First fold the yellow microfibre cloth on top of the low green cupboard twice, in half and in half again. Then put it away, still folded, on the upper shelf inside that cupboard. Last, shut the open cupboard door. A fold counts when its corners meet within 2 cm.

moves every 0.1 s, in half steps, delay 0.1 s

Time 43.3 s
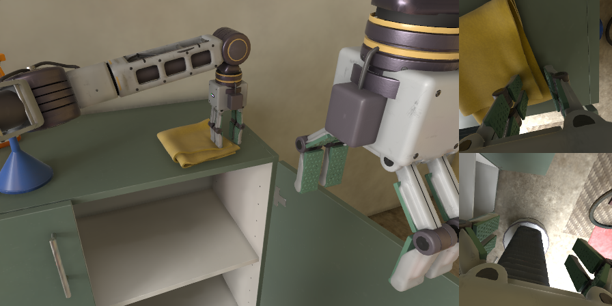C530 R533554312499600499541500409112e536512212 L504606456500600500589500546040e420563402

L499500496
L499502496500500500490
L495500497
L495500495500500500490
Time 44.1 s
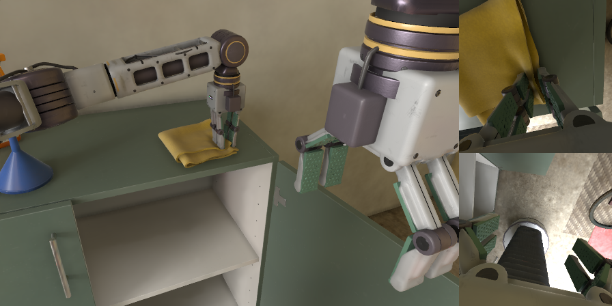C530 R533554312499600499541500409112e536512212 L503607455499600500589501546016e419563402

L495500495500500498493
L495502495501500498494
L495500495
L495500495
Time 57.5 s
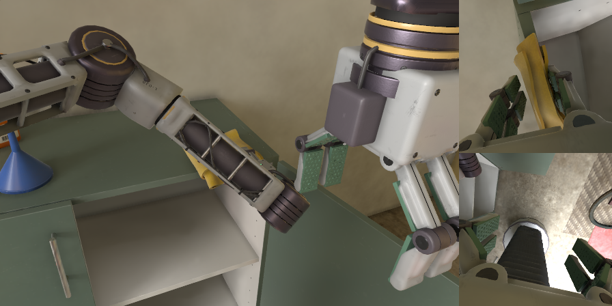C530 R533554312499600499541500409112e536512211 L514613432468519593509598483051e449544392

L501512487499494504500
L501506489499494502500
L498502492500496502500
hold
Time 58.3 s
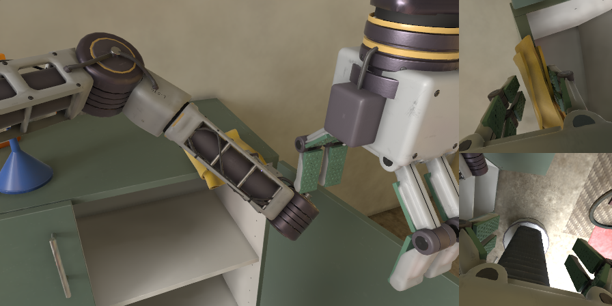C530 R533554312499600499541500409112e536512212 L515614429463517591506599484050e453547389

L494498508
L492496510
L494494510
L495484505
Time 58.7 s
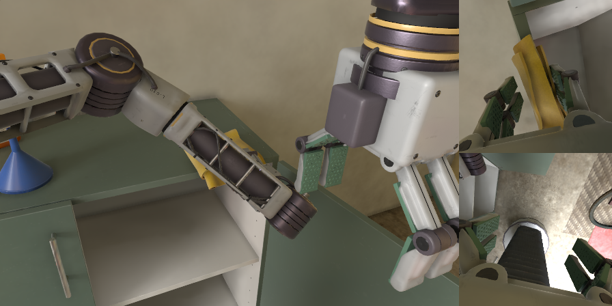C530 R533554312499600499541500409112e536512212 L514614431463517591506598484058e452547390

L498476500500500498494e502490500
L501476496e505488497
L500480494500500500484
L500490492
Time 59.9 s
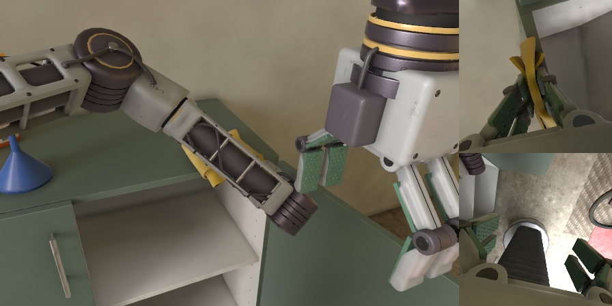C530 R533554312499600499541500409112e536512212 L514612430463517591507598484014e453545390

L499496496500500500494
L499494496500500500494
L499494496500500500494
hold
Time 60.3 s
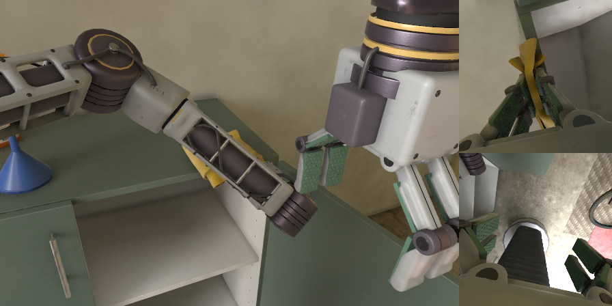C530 R533554312499600499541500409112e536512212 L514612430463517591507598484011e453545390

hold
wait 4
L499484494498500499500
L500472492493500498500
L501458487491498496500
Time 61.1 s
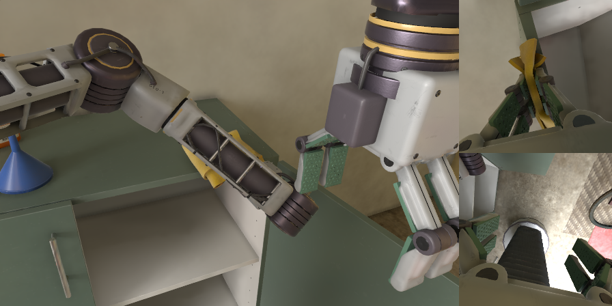C530 R534554312499600499541500409112e536512212 L514611429464519591507598483011e451544391

L500450484488498495500
L501444479484500494500
L500442475482498494500e479468507
L499438471480498493500e484464504
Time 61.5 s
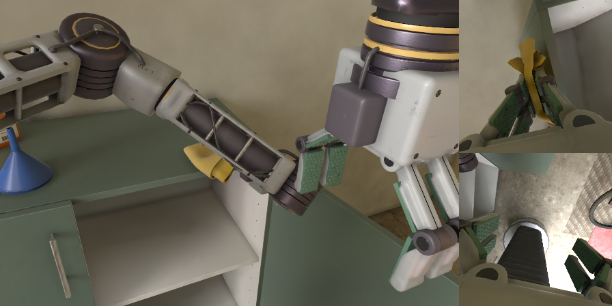C530 R533554312499600499541500409112e536512212 L515602427464528589511596475011e447539393

L499438465477496491500
L499450457477496489500
L497464449477496489500
L494482444480496493500e498488499
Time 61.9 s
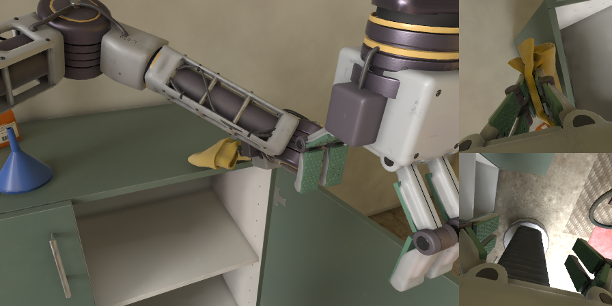C530 R533554312499600499541500409112e536512212 L515590418466546582518589458011e441532395

L494498444484496494500e507488494
L497504455488498495500
L498504474493498498500
L497500488
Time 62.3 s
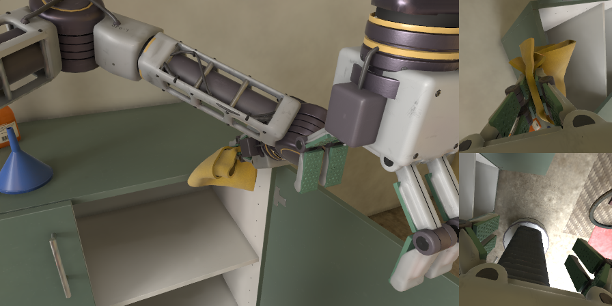C530 R534554312499600499541500409112e536512212 L514589409466555577522584450011e441530394

hold
L498496499498500499500
hold
hold
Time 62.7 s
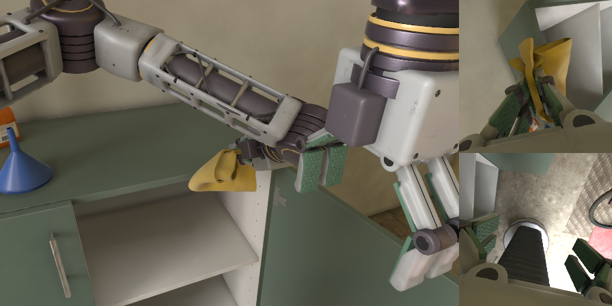C530 R534554312499600499541500409112e536512212 L514590408466556576523583449011e441530394

hold
hold
hold
hold
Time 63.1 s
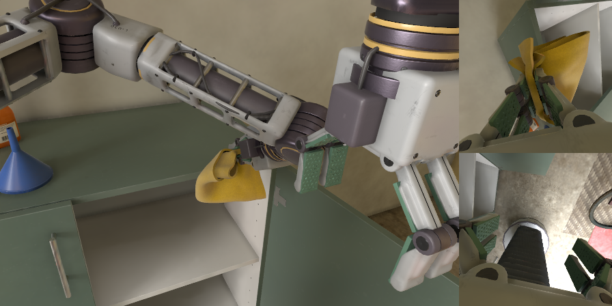C530 R533554312499600499541500409112e536512212 L514590408466556576523583449011e441530394

L499496496
hold
hold
hold
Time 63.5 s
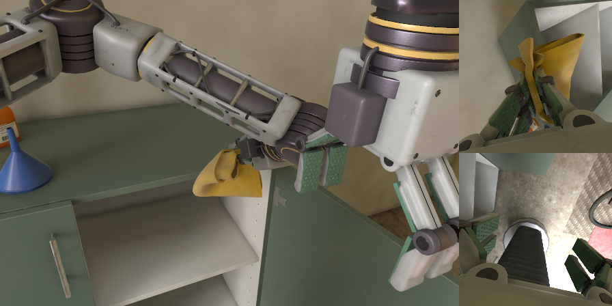C530 R533554312499600499541500409112e536512212 L514590408466556576523583449011e441530394

hold
hold
hold
L495508495
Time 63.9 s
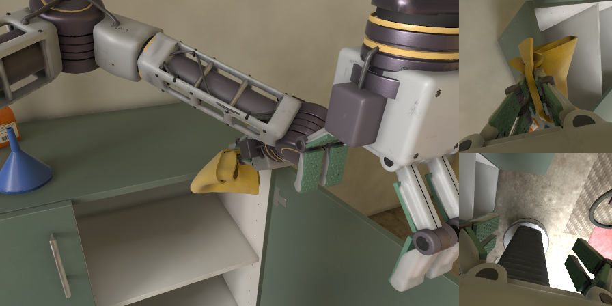C530 R533554312499600499541500409112e536512212 L514590408466556576523583449011e441530394

L488524493500500500500
L478548487502500501500
L471566483504500501500e510524499
L464582480504500501500
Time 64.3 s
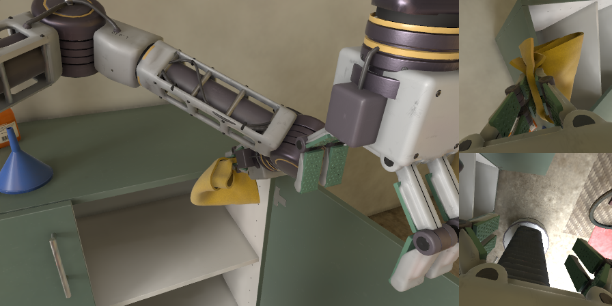C530 R533554312499600499541500409112e536512212 L512596407466555576522583449011e441533395

L461590477504500501500
L462596479505500503500
L466596482507500502500e525544492
L472600486509500504500
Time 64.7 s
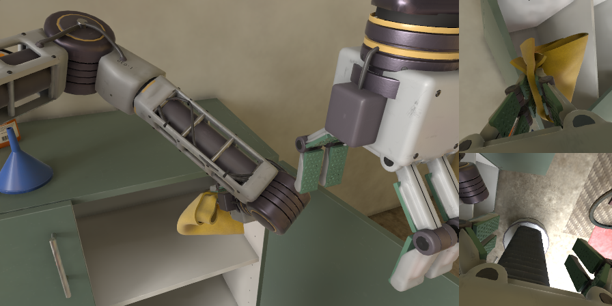C530 R533554312499600499541500409112e536512212 L503618402465551579521586454011e444543395

L480598493512502505500
L487602497514502507500
L492602502518500508500e558568459
L494598508520500507500
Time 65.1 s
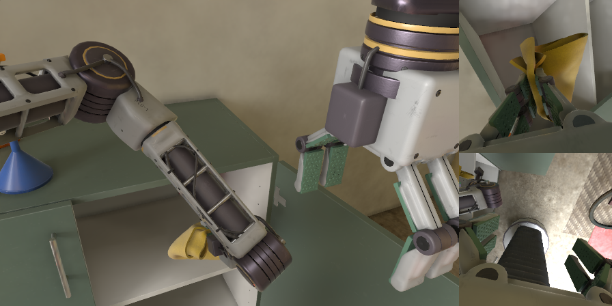C530 R533554312499600499541500409112e536512212 L500638401463543582517590460011e450553392

L491594515520502507500
L484590533518502508500
L476576553518502508500
L467554574518502508500
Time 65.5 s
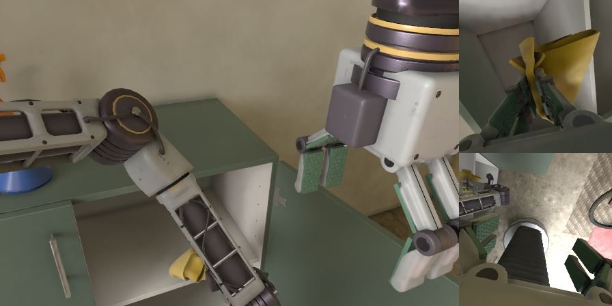C530 R534554312499600499541500409112e536512212 L497662407460527588511596476010e459572381

L462532586516504506500
L458516595514502505500e464538513
L456508596512502505500e453538520
L455504598512502505500e453538518
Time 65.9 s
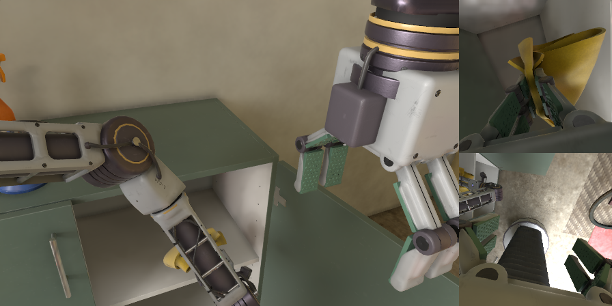C530 R533554312499600499541500409112e536512212 L490670423460516590507599485010e455579382

L457502598512502505500e463532509
L457502598512500505500e467536500
L457500598512502505500e474538496
L455502600514502505500e476544487
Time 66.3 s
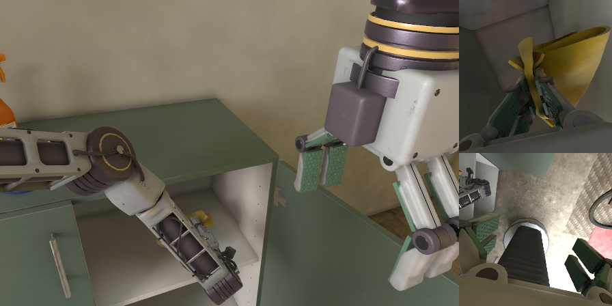C530 R533554312499600499541500409112e536512212 L481672444459507591503600493010e446585385

L458502595511502503500
L464502579509502504500
L472500567507502502500
L482510542500502500500
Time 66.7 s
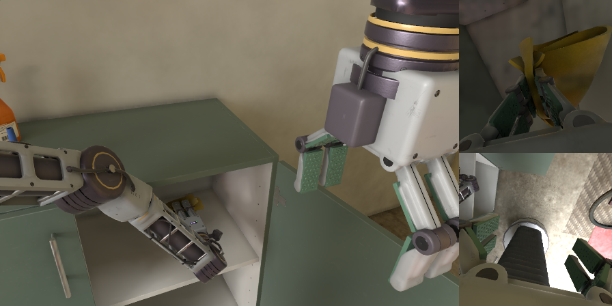C530 R533554312499600499541500409112e536512212 L471674464459499591499600501010e442594382

L495528512491500496500
L506536484486500493500
L514534466488500495500
L516524457493500496500
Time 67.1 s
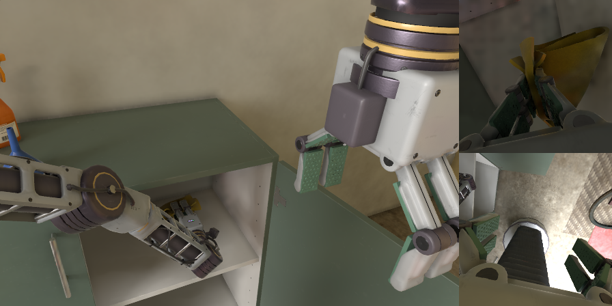C530 R533554312499600499541500409112e536512212 L470681469459504591501600496010e442600377

L520518450
L520514448496500499500
L520518448493500498500
L518520450488500495500
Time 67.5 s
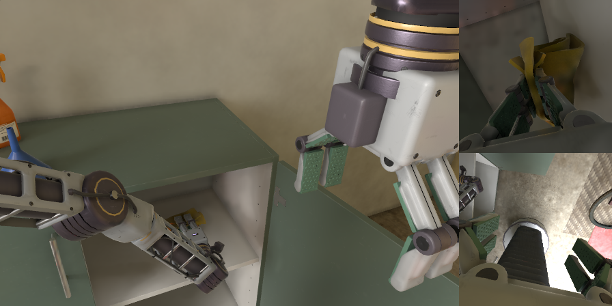C530 R533554312499600499541500409112e536512212 L474686459460509591503600492010e444601374

L518522450486500493500
L517522452483498492500e509490502
L517524454482498492500
L518524456479500491500
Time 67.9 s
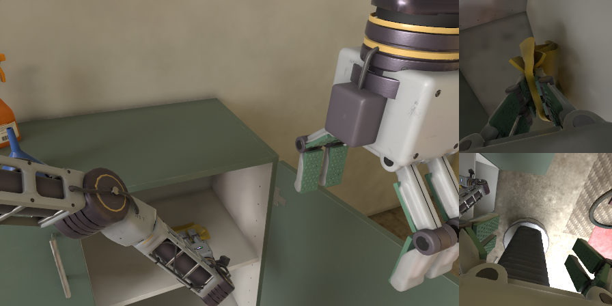C530 R533554312499600499541500409112e536512212 L478692448460519590508598483010e445600375

L516526457477500491500
L512520466482500492500
L510512475486500493500
L505504486
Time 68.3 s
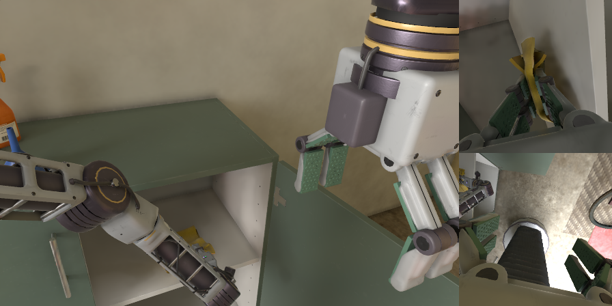C530 R533554312499600499541500409112e536512212 L482698439462535586514594468010e444597377

L500498494
L499496496498500499500
hold
hold
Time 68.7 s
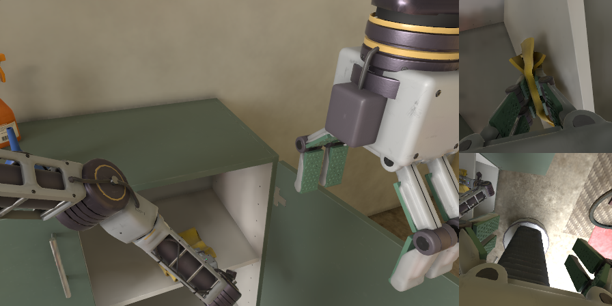C530 R534554312499600499541500409112e536512212 L483699438463538585515593466010e444597378

hold
L498496499500500500526
hold
hold
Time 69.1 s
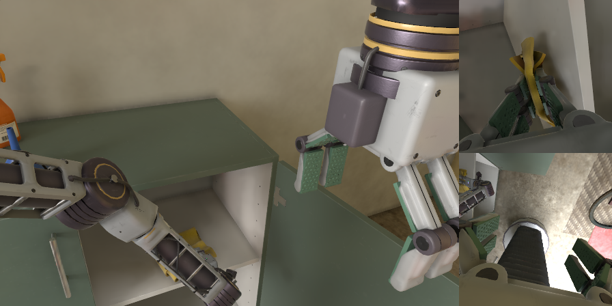C530 R533554312499600499541500409112e536512212 L483699438463538585515593466017e444597378

hold
hold
hold
L502494493
L506494484
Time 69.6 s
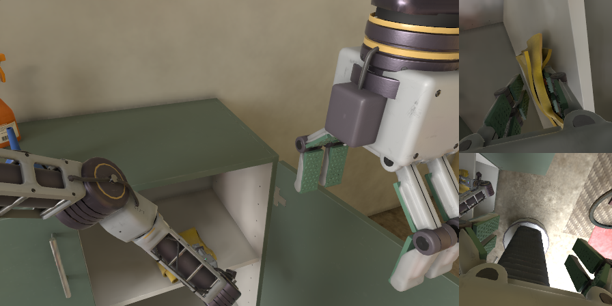C530 R533554312499600499541500409112e536512212 L483699438463538585515593465036e444597378

L510494473
L514496466
L515494461
L514492459
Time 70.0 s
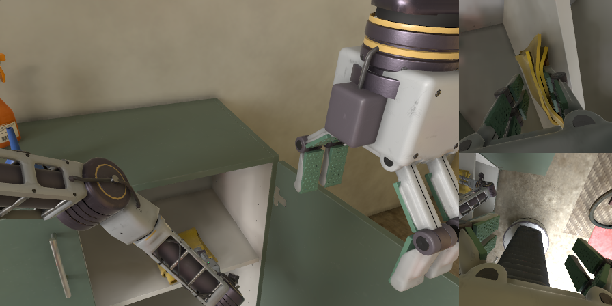C530 R533554312499600499541500409112e536512212 L485699434463538585515593465036e445597377

L516484459498500500500e516492496
L516476459495500497500
L515460461490498494500
L512444464484498494500
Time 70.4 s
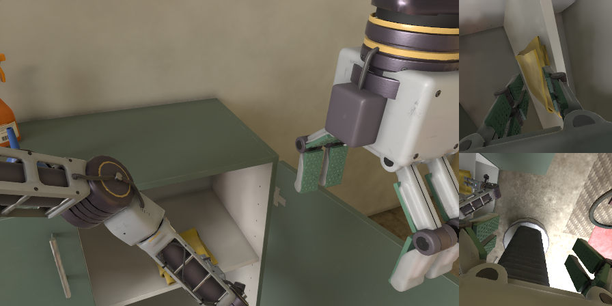C530 R534554312499600499541500409112e536512212 L489696424464541584517591463036e445593380

L512428466480498493500
L513420462475498490500
L514416459475498490500e464438546
L513420464477498491500e470444536
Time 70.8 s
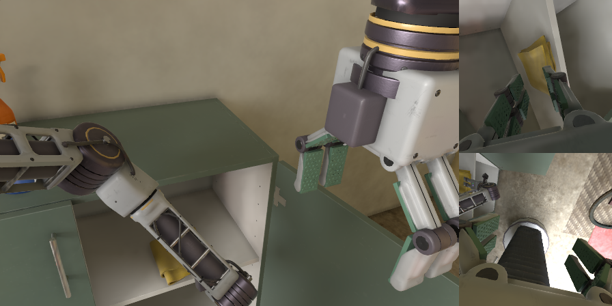C530 R533554312499600499541500409112e536512212 L492683417466554577522584451036e439583389

L510436473482498494500
L506458482488498495500
L503476489493500498500
L501488496
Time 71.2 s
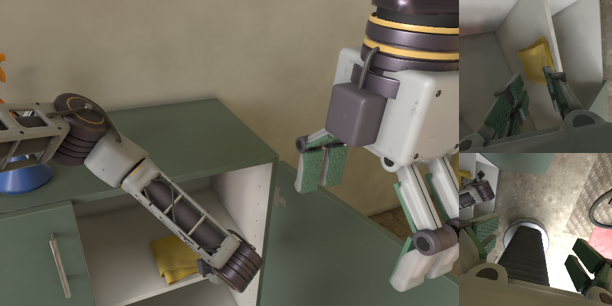C530 R533554312499600499541500409112e536512212 L495669411470567568528575439036e433574396

hold
hold
L501496498500500500464
L507486494498502499500
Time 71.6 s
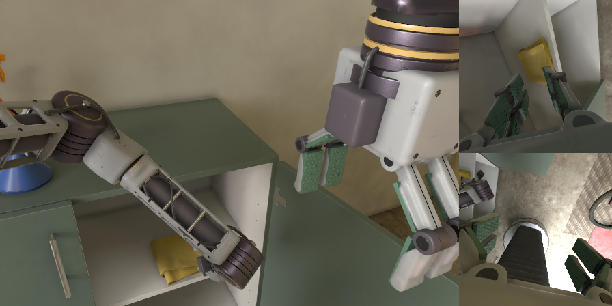C530 R533554312499600499541500409112e536512212 L495668411470567568527574439036e433573396

L514474488496506499500
L528454479492514500500
L542436471487520499500
L551422466485524498500
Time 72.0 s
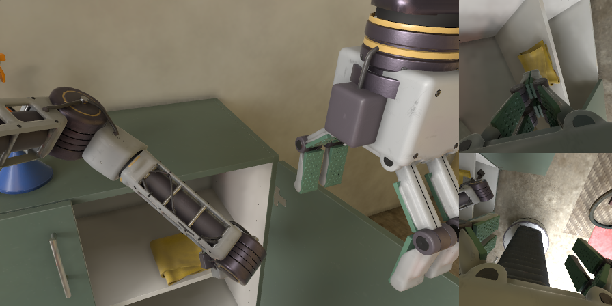C530 R533554312499600499541500409112e536512212 L499664408474570567524572435000e432571397

L555416463485528498500e502462508
L557414463485528498500e504458507
L559414463485526498500
L558414461484528500500
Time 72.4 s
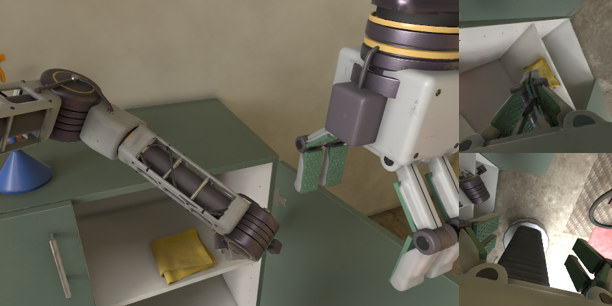C530 R533554312499600499541500409112e536512212 L512644400490578562509562422000e431561399

L559414463484528500500
L559416463483528498500
L563416463485530498500
L566420467485532498500e521474495
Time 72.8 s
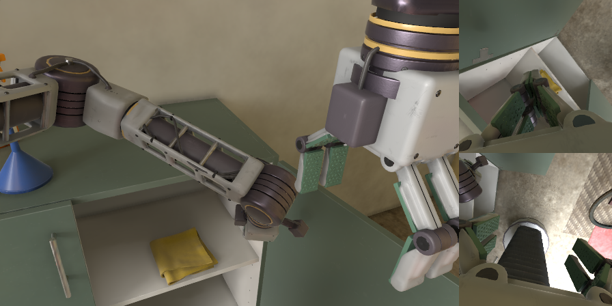C530 R534554312499600499541500409112e536512212 L524629393501585553495553416000e432557399

L569428472485532498500e527476491
L573436479487534497500e527476491
L576446483489536497500
L575454485491536496500
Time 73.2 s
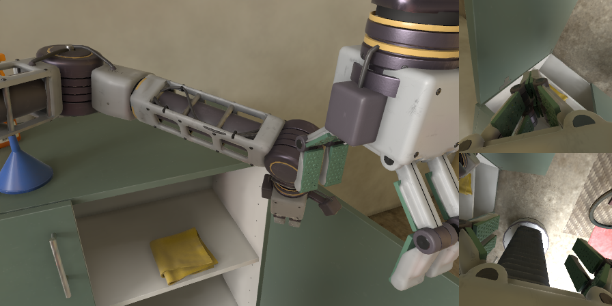C530 R533554312499600499541500409112e536512212 L541612387516590541471543415000e438550398

L577452487490534494500
L575456487490536494500
L576456489491536496500
L581458496491534496500
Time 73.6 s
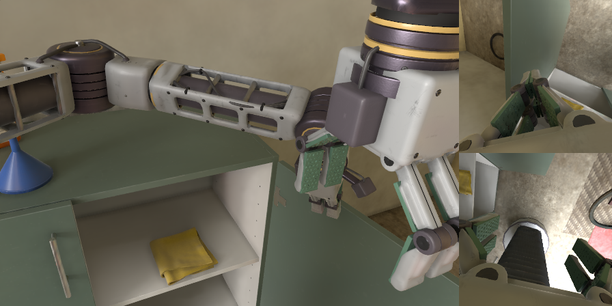C530 R533554312499600499541500409112e536512212 L557603385527592528450538422000e445549394

L589464502491532496500e558494467
L584480516495524495500e562496462
L579492527497514497500
L568506532500508498500
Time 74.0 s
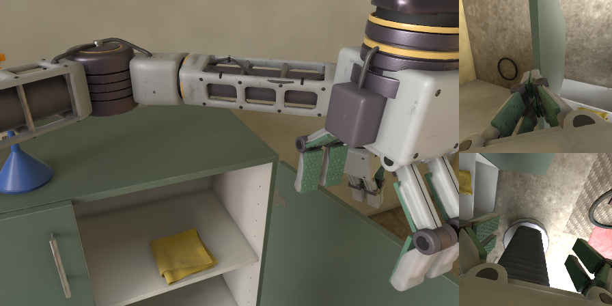C530 R534554312499600499541500409112e536512212 L574598386533593517437535431000e454547389

L555514531
L548518533
L543526530
L533550523503498497500
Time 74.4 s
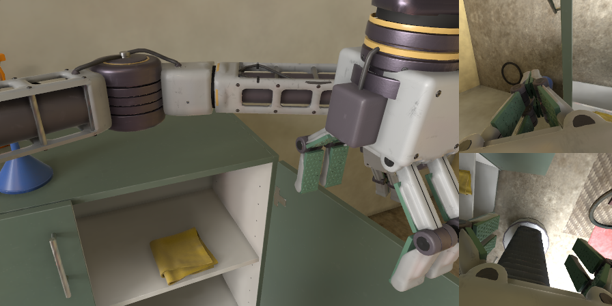C530 R534554312499600499541500409112e536512212 L587601393534593514434534433000e467549379

L520572514503498495500
L506578509
L497570503
L493550498
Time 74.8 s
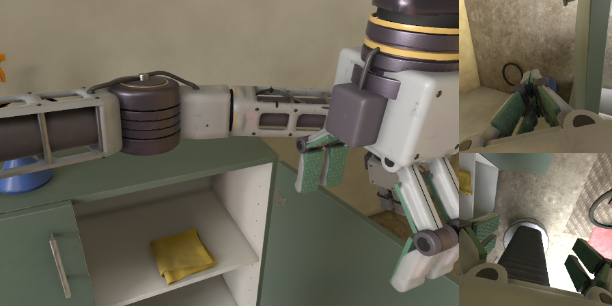C530 R534554312499600499541500409112e536512212 L593616397535592515435536433000e473557371

L495526495501500498500
L497508497
hold
hold
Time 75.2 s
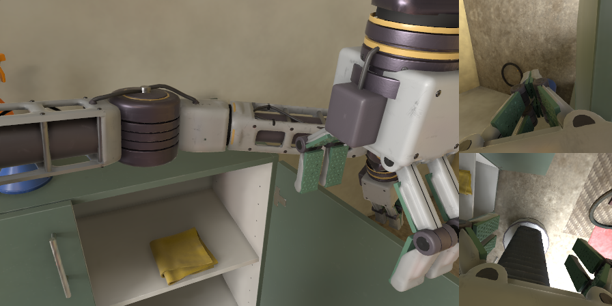C530 R533554312499600499541500409112e536512212 L593622397536592515435537433000e472559371

hold
hold
L495496497e510492491
L493496498e507492494
Le506502492
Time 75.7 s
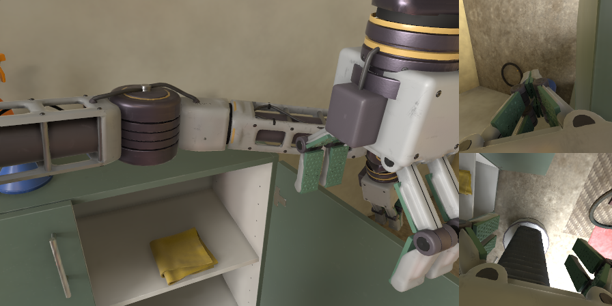C530 R534554312499600499541500409112e536512212 L592622397536592515435537433000e472559372

hold
hold
hold
L490496492499498504500
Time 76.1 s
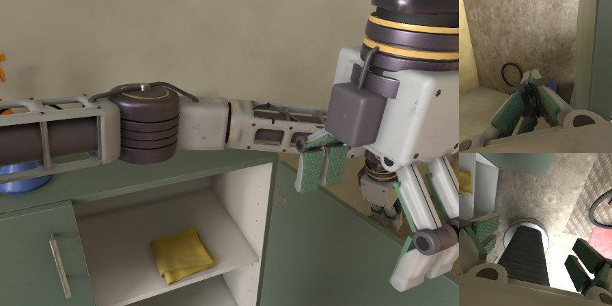C530 R534554312499600499541500409112e536512212 L592622397536592515435537433000e472558372

L480496485497496511500
L465496474492494518500
L452496467488492526500
L445496460487490530500
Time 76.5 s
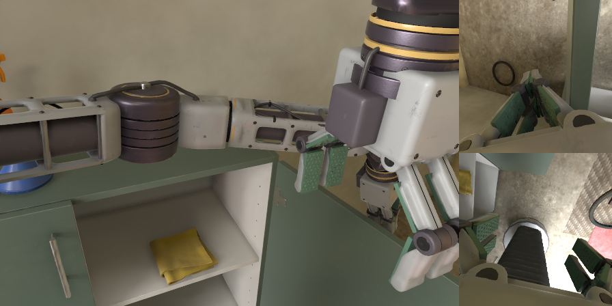C530 R534554312499600499541500409112e536512212 L587622394526596512434527430000e472558372

L440498457487488532500
L438500458491486523500
L439498464497484511500e475500531
L439498470498482509500e466496535
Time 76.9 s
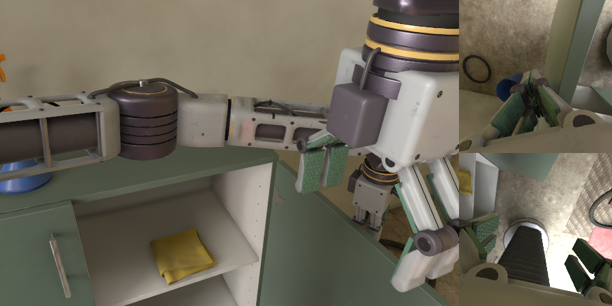C530 R534554311499600499541500409112e536512212 L575622386508599507438510422000e471557373

L437500471500482506500
L433500473502480501500
L430498476504480499500
L423498480506478499500
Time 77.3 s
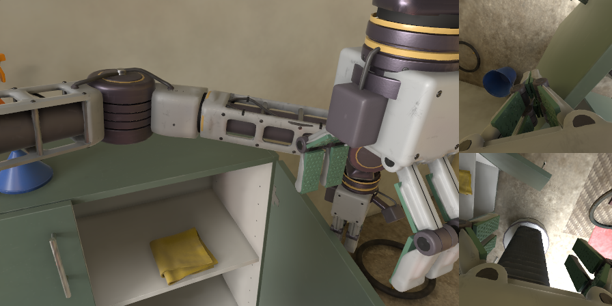C530 R534554312499600499541500409112e536512212 L562622380505599509449510414000e460557384

L413500481507474496500
L406498487507472496500
L400498494508470498500e433496536
L400498503510470499500e432492532
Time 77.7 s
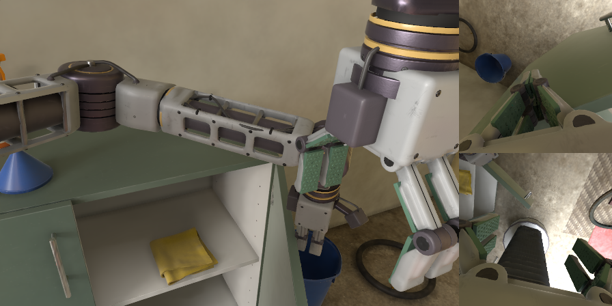C530 R533554312499600499541500409112e536512212 L541622378506598517470518406000e441556396

L401498508510470499500e435494527
L409498515508472500500e439498521
L414496520508474500500e439494520
L422496526508476500500
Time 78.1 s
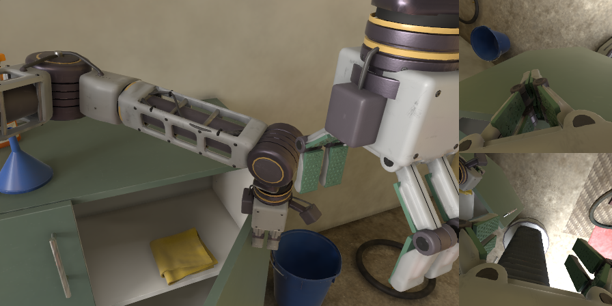C530 R534554312499600499541500409112e536512212 L521622381503597525490525404000e426555401

L429498528509478502500
L439494528507480502500
L447496528506482500500
L452496529506482500500
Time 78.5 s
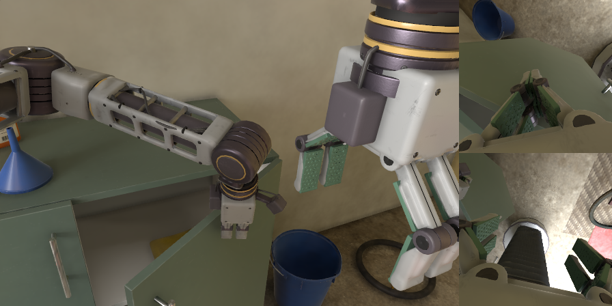C530 R533554312499600499541500409112e536513212 L509622386499595530503530405000e417554403

L454498530507484502500
L461496526505486503500
L469496522504488501500
L474496519504490501500
